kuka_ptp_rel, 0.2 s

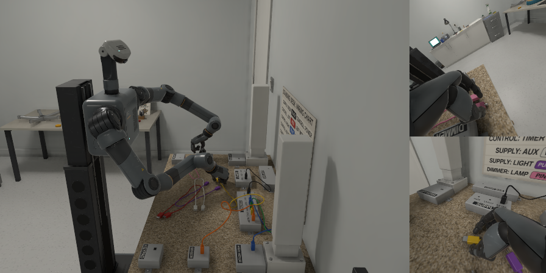R joints 28 11 -57 87 14 -51 74, 526 150 14, -14 51 -85, 99 11 -10, 12, tips 17 26 124, 25 66 125, 6 43 74, -13 40 67. L joints 48 78 -78 69 -83 96 9, 396 482 37, -2 13 -99, 99 12 0, 9, tips 17 -29 123, 25 -64 125, 6 -44 75, -13 -40 66. Torso joints 647. Base. Camera 497 -1399 808, -3 94 -34, 100 3 0

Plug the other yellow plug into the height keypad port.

R: PTP_REL {A1 0.05, A2 -0.03, A3 0.01, A4 -0.11, A5 0.06, A6 0.03, A7 -0.03}
R: GRIP(0.0)
R: SET_thumb({thumb_x 0.1, thumb_y 2.4, thumb_z 0.0})
R: SET_index({index_x -0.1, index_y -2.0, index_z 0.0})
L: PTP_REL {A1 0.02, A2 -0.10, A3 -0.01, A4 -0.15, A5 -0.01, A6 0.04, A7 -0.05}
L: GRIP(9.1)
